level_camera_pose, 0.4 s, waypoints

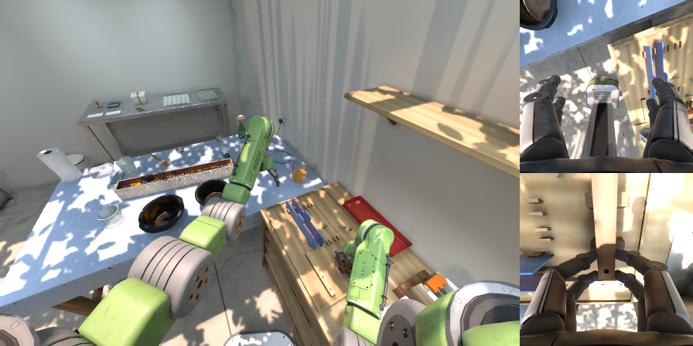R 349 752 254, 0 100 0, 40 0 -92, 20, tips 18 -18 146, 18 18 146, -18 18 146, -18 -18 146. L 2 540 519, 0 100 0, 100 0 6, 126, tips 18 74 147, 18 -74 147, -18 -74 147, -18 74 147. Base. Camera 833, 0 68 73, 100 0 0
R587688314500600500540500408020t500500500i500500500m500500500r500500500 L501635380500600500600500506126t500500500i500500500m500500500r500500500 B500500500

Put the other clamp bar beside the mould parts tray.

R587689314500600500540500409005t500517493i500475489m500474488r500525490
